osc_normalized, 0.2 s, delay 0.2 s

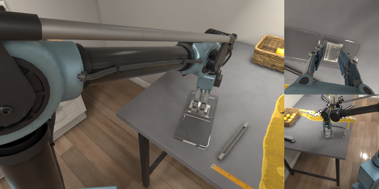R 727 380 39, 0 0 -100, 48 88 0, 57. Camera 481 -102 550, 2 73 -68, 100 -6 -3

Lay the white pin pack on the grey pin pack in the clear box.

[-0.001, -0.001, 0.031, 0.000, 0.000, 0.000, 0.06]
